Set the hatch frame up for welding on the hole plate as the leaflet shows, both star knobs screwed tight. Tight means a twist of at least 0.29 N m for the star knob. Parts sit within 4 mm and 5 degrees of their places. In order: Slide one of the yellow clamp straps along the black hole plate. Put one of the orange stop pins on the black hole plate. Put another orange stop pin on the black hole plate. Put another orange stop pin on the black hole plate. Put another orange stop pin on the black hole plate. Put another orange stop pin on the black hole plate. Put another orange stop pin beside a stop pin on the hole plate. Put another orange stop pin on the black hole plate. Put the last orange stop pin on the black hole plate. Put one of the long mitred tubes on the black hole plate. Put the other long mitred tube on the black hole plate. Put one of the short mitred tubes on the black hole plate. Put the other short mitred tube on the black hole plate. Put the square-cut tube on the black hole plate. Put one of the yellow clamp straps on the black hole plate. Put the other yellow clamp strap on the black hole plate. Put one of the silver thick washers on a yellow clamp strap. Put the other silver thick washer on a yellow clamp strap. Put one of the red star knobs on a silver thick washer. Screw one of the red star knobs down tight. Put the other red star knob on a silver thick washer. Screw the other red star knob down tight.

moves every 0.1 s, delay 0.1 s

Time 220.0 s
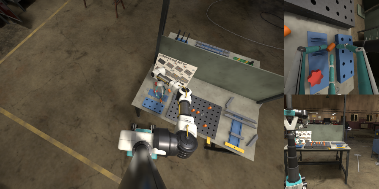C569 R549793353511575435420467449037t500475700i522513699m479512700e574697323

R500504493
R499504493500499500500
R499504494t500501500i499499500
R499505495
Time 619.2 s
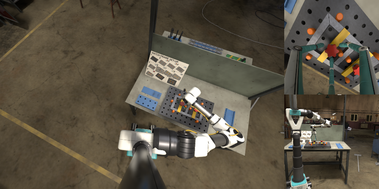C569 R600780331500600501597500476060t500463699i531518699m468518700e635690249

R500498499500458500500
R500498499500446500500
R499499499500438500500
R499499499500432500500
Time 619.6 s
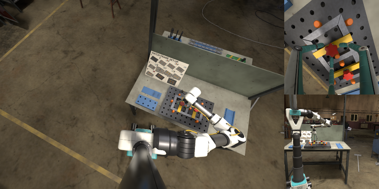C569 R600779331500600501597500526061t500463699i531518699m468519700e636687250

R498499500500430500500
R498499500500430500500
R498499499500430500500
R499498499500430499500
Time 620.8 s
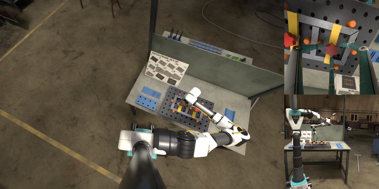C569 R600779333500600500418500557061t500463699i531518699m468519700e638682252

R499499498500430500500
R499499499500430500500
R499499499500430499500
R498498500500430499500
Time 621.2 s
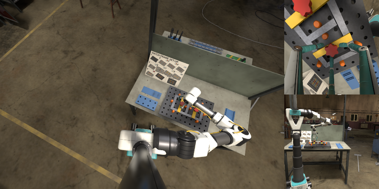C569 R599779332501600500402501482061t500463699i531518699m468519700e638681253

R498498499500429499500
R499498499500429500500
R499499499500431500500
R499499499500436499500
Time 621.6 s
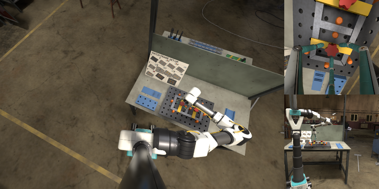C569 R599779332501600501444501417061t500463699i531518699m468519700e638679253

R499499499500443499500t500503500i498499500m502499500
R499498499500454499500t500505499i493496499m507496499
R499498499500466500500t500502500i499499500m502499500
R499499499500480500500t500506499i493496498m508495498
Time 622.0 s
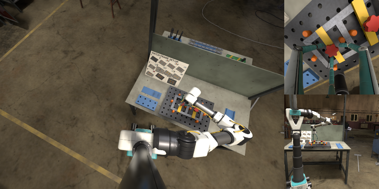C569 R599779332501600501507501400056t500466699i529517699m470517700e639678254

Rt500499500i503501500m498501500
R499499499t500499500
Rt500502501i500500501m500500501
Rt500504500i495497500m505497500
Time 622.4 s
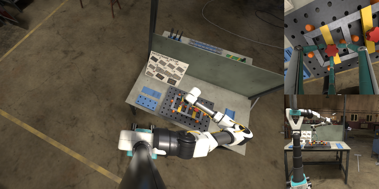C569 R599779331501600501525501403052t500467699i528516699m472516699e639678254

Rt500510498i486492497m514492497
Rt500501500i500501500m501500500
Rt500501501i501501501
Rt500503500i494497499m506497499
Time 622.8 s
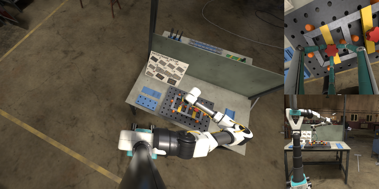C569 R599779331501600501525501403044t500472699i525514699m476514699e639678254

Rt500511497i484491496m516491496
Rt500518494i475486491m525485491
Rt500518495
Rm524486491
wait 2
R499498499500501500500
R499499499500507500500
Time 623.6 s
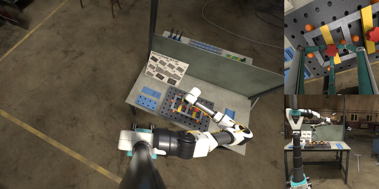C569 R599779331501600501525501403039t500475698i522513699m477513699e639678254

R499499499500516500500
R499499499500527500500
R499500499500538500500
R499500499500548500500
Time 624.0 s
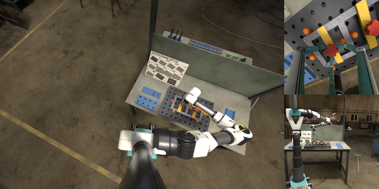C569 R599780331501600501499501400038t500475698i523513699m478514699e639679254

R499500499500555500500
R499500499500560500500
R499500499500562500500
R498500499500562500500
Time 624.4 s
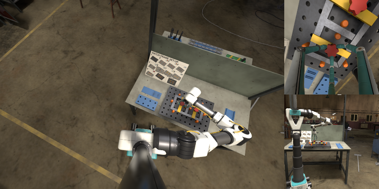C569 R599780332501600500447501415038t500475698i523513699m478514699e639680253

R498500499500562500500
R498499499501562500500
R499499499501562500500i476488492m523485492
R499499499501562500500
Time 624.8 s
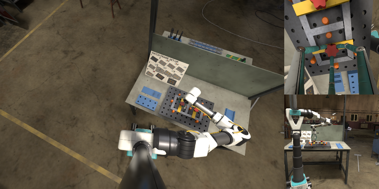C569 R599780332501600500405501469038t500475698i523512699m478514699e638681253

R499500499500562500500
R498500499500562500500
R498499499500562500500
R498499500501563500500
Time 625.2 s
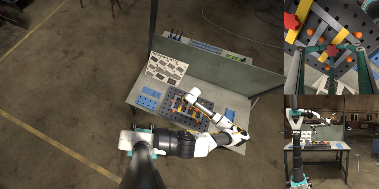C569 R600780332501600499407501538038t500475698i523512699m478513699e638683252

R499499500501563500500
R499499500501562500500
R499500499500562501500
R499499500500562501500
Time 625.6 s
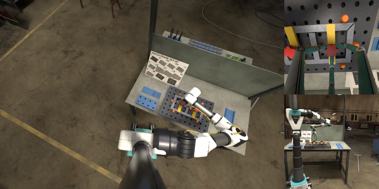C569 R600780332500600499454501589038t500475698i523512699m478513699e637685251

R499499500500562500500
R499499500501562500500t500516496i475489492m523484492
R498499499501562500500
R499500499501563500500
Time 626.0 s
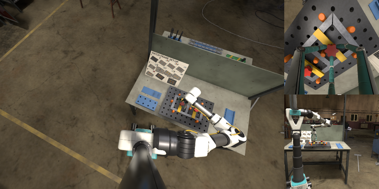C569 R600780332499600500530500595038t500474699i522512699m477513699e636688250

R499500499500563500500
R499499499500562500500
R499499499500562500500
R499500499500562500500
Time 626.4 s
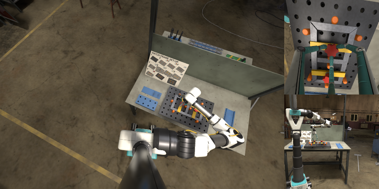C569 R600780332499600501580500560038t500474699i522513699m477513699e635690249

R499500499500559500500
R499499499500555500500
R499500499500546500500
R499500499500536500500
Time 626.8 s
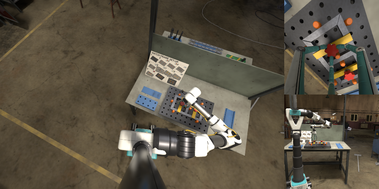C569 R600780331499600501600501499038t500474699i522513699m477512699e634694248

R499499499500523499500i477487492m524486491
R499499499500512499500
hold
hold
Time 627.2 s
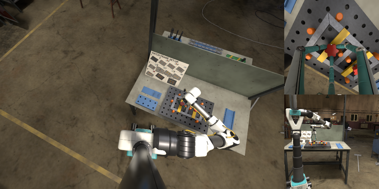C569 R600780331500600501596500474038t500474699i522512699m478513699e633696247

hold
Rt500514496i480490493m520487493
Rt500506499i491496498m509495498
Rt500499500i501500500m499500500
Rt500499500i501501500m499501500
Rt500498500i501501500m499501500
Rt500498500i501501500m498501500
Rt500496500i504502500m496502500
Rt500492500i507505500m493504500
Rm494504500
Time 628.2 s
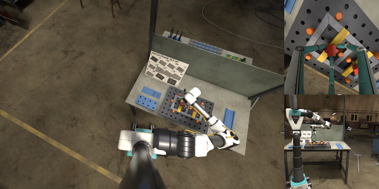C569 R600780331500600501596500473046t500470699i525514699m474515699e633696247

Ri504503500
Rm498501500
R498499499500494500500t500499501
R498498500500486500500
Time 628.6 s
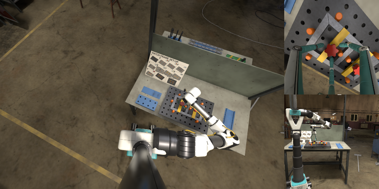C569 R600780331500600501596500473060t500463699i532518699m468518699e633696247

R498498500500473500500
R498498499500461500500
R498498499500448500500
R499498499500439500500
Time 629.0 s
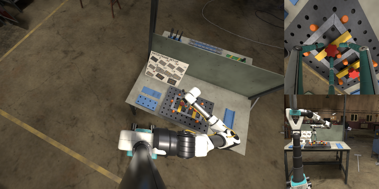C569 R600780331500600501600500498061t500462700i532518699m468518699e633695248

R499498499500434500500
R499499499500431500500
R499499499500430500500
R499499499500430500500
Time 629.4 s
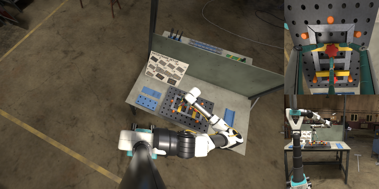C569 R600780332499600501571500571061t500462700i532518699m468518699e635690249

R499499499500430500500
R499499499500430500500
R500498499500430499500
R499498499500430499500
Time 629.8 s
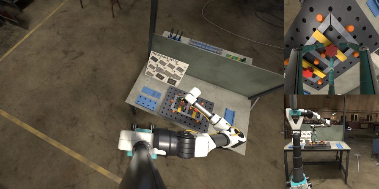C569 R600780332499600500509500600061t500462700i532518699m468518699e636688250

R499498500500430499500
R499499499499429500500
R499499499499429500500
R499499499500430500500
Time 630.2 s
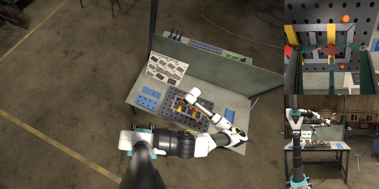C569 R600780332500600499428500569061t500462700i532518699m468518699e637685251

R499499499500430499500
R499499499500430499500
R499499499500429499500
R499498499500429500500
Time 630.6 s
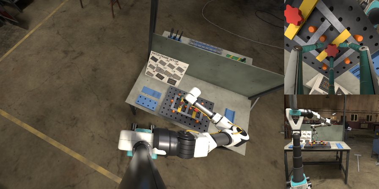C569 R599780332501600499400501508061t500462700i532518699m468518699e637683252

R498499499500430500500
R499498499500430500500
R499499499500430499500
R499498500500430499500
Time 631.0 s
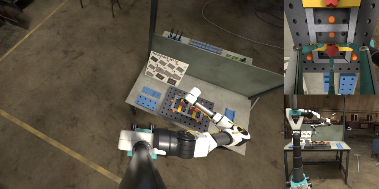C569 R599780332501600500432501427061t500462700i532518699m468518699e638681252

R499498499500434499500
R499498499500440500500t500502500i499500501m501500501
R498499499500451500500t500503499i497498500m503498500
R498499499500462500500t500511498i487493498m513493498
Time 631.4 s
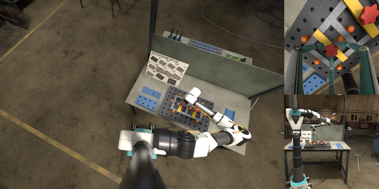C569 R599780332501600501490501401061t500463700i532518699m468518699e638680253

R498499499500476500500t500502500i498499500m502499500
Rt500499501i502501501
Ri506503501m494504501
Rt500501500i499499500m501499500
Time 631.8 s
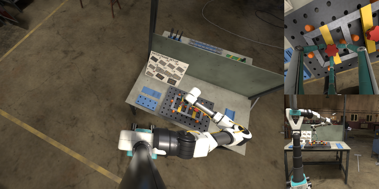C569 R599780331501600501524501403053t500467700i528516700m472516699e638680253

Rt500503499i496497499m504497499
Rt500511498i486492497m514492497
Rt500503500i499499500m502499500
Rt500505499i493496499m507496499
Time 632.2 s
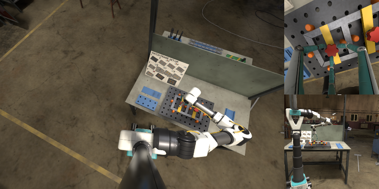C569 R599780331501600501525501403044t500471699i524514699m476514698e638680253

Rt500511497i483491495m517491495
Rt500521493i471484489m528484489
Rt500521494i471484489m529484489
Rt500520494
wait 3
R499498499500502500500
R499499499500509500500
R499499499500518500500
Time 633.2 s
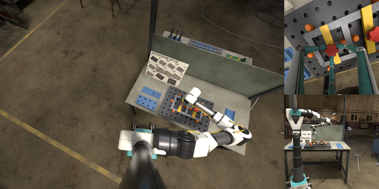C569 R599780331501600501522501402038t500475698i523512698m478513698e638680253

R499499499500529500500
R499500499500540500500
R499500499500550500500
R499500499500556500500
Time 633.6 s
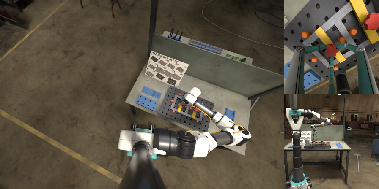C569 R599780332501600501490501401038t500475698i523512698m478513698e638680253

R499500499500560500500
R499500499500561500500
R499500499500562500500i470485489m527483489
R499500499500562500500
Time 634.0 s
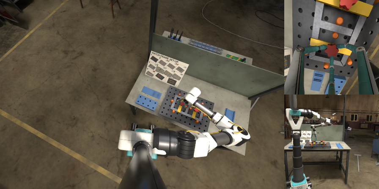C569 R599780332501600500431501428038t500475698i523512698m478513698e638682252

R498499499500562500500
R498499499501562500500
R498500499501562500500
R498500499501562500500
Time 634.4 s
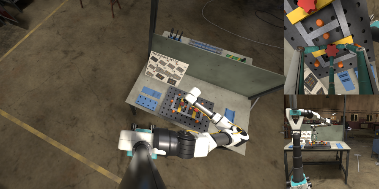C569 R599780332501600500401501490038t500475698i522513698m478513698e637683252

R498499499500562500500
R498499499500562500500
R499499500500562500500
R499499499500562500500
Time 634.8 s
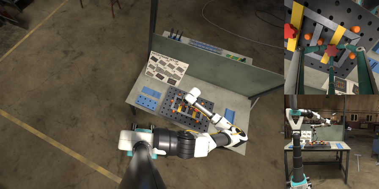C569 R600780332500600499417501556038t500475698i522512698m478512698e637685251

R499500499500561500500
R499499499501558500500
R499499499501553500500
R499499499501547500500
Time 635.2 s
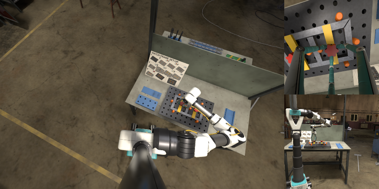C569 R600780332500600500470500595038t500475698i522513698m478512698e636688250

R499500500500541500500
R499499500500536500500
R499499500500532500500
R499499499500529500500
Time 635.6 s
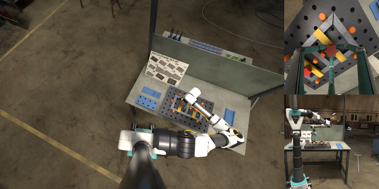C569 R600780332499600500516500599038t500475698i522513698m478512698e635690249

R499500499500528500500
R499500499500528500500
R499499499500528500500
R499499499500528500500
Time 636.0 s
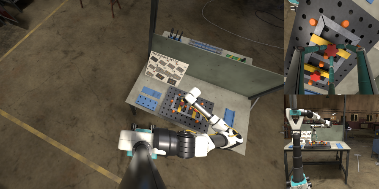C569 R600780332499600500550500587038t500475698i522513698m478513698e635692248

R499499500500528500500
R498500499500527500500
R498500499500527500500
R499499499500527500500
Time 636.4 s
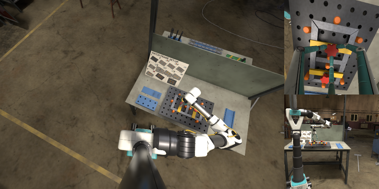C569 R600780332499600500572500570038t500475698i522513698m478513698e634693248

R499499499500528500500
R499500499501528500500
R499500499501528499500
R499499499500528499500
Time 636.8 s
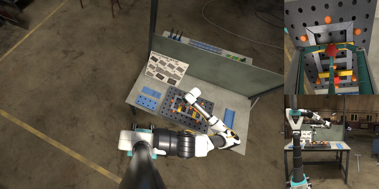C569 R600780331499600501590500544038t500475698i522512698m478513698e633695247

R499499500500528500500
R499499500500528500500
R499500500500526500500
R499499500500521500500
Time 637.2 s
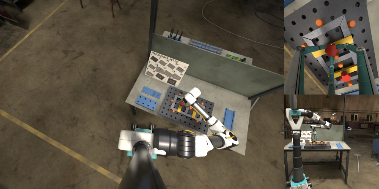C569 R600780331500600501599500511038t500475698i523512698m478513698e632698246

R499499500500516500500t500519495i470486488
R499499500500512500500
R499499499500497500500i469487488m526482489
hold
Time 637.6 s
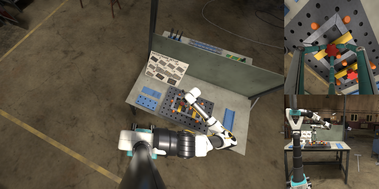C569 R600780331500600501600501497038t500475698i523511698m479514698e631699246

hold
hold
hold
R499499499500502500500t500523493i465484485m532480486
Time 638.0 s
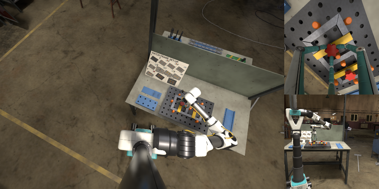C569 R600780331499600501600501504038t500474698i522513698m478512698e631699246

R499499499500504500500t500526492i462481483m536478484
R499499500500506500500t500527491i461481482m537478483
R499499500500507500500m537477483
R499499499500507500500i460482482
